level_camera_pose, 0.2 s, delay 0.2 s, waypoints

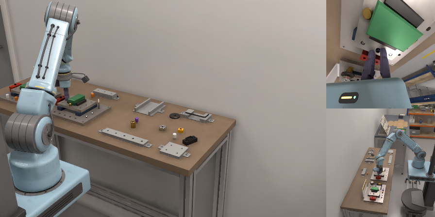R -425 685 1538, 1 100 0, 18 0 -98, 13. Base. Camera 743, 0 43 90, 100 0 0
R394671635501600500518500402013 B500500500

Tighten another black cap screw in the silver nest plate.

R395671635501600500558500418013 B500501500
